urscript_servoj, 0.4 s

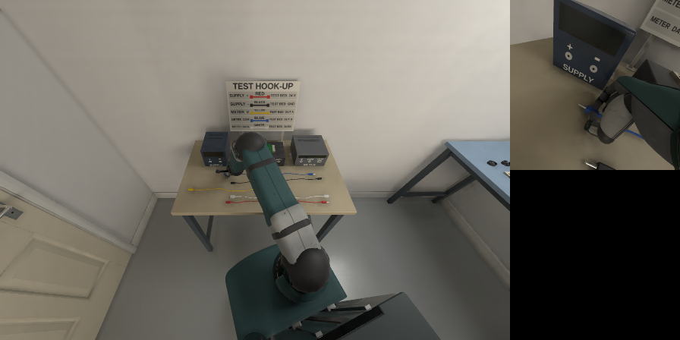R joints -5 64 89 -14 31, 708 85 1, 11 32 -94, 94 -33 0, 0, tips 18 35 106, 18 56 108, 6 44 67. Torso joints 742. Base. Head -20 50. Camera 13 147 840, 61 -22 -76, -34 -94 0
servoj([-0.0845, 1.1152, 1.5579, -0.2530, 0.5418])
rq_move(255)
set_thumb([0.018, 0.035, 0.106])
set_index([0.018, 0.056, 0.108])
set_middle([0.006, 0.044, 0.067])
set_torso([0.742])
set_base([0.000, 0.000, 0.0000])
set_head([-0.3476, 0.8657])

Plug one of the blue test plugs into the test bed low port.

servoj([-0.0474, 0.9458, 1.6643, -0.1522, 0.6403])
set_thumb([0.020, 0.050, 0.098])
set_index([0.022, 0.041, 0.099])
set_middle([0.006, 0.044, 0.065])
